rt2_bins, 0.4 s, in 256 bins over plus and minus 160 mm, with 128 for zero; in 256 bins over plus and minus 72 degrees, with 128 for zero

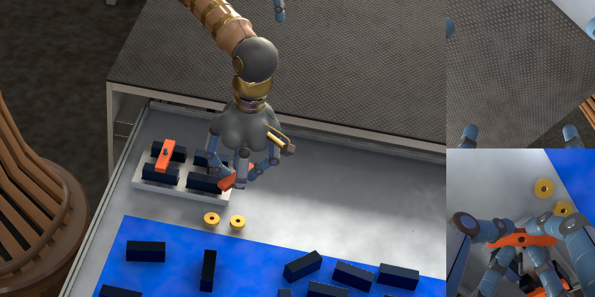R 811 -225 95, -1 0 -100, -96 -29 1, 29, tips 0 -24 178, 23 -1 178, -2 25 178, -25 2 178. L 671 94 276, 0 0 -100, 0 -100 0, 195, tips 0 110 179, 110 0 179, 0 -110 179, -110 0 179. Camera 1051 -1281 1147, -19 71 -68, 94 33 8

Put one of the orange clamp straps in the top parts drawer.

0 162 109 123 128 128 101 237 128 128 128 128 128 128 128 128 128 128 128 128 128 128 128 128 128 128 0 128 128 128 128 128 128 128 128 128 128 128 128
